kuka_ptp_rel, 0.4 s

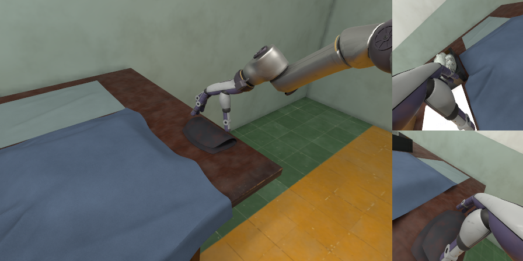R joints 27 46 77 -143 -25 113, 673 -388 66, 4 20 -98, 99 11 6, 106, tips 17 -13 136, 28 115 137, 5 116 138, -18 116 134. L joints -1 25 105 -55 21 42, 600 290 183, 0 0 -100, -100 0 0, 106, tips 17 12 136, 28 -115 137, 6 -116 138, -18 -116 134. Camera 202 141 502, 59 -58 -56, -69 -72 3

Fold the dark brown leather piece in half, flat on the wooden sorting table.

R: PTP_REL {A1 -0.15, A2 -0.47, A3 1.24, A4 0.90, A5 0.68, A6 -0.89}
